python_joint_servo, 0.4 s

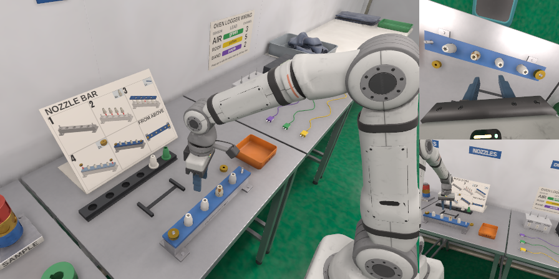R joints -6 16 111 -1 53 -10, 522 47 133, 0 -1 -100, -29 96 -1, 42. Torso joints 455. Base. Camera 205 504 716, 43 -66 -61, -82 -57 4
arm.servo_j([-0.108, 0.281, 1.938, -0.015, 0.925, -0.175])
arm.gripper.move(0.042)
torso.move(0.455)
base.move(0.000, 0.000, 0.000)

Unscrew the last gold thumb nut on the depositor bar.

arm.servo_j([-0.277, 0.283, 1.934, -0.005, 0.923, 0.628])
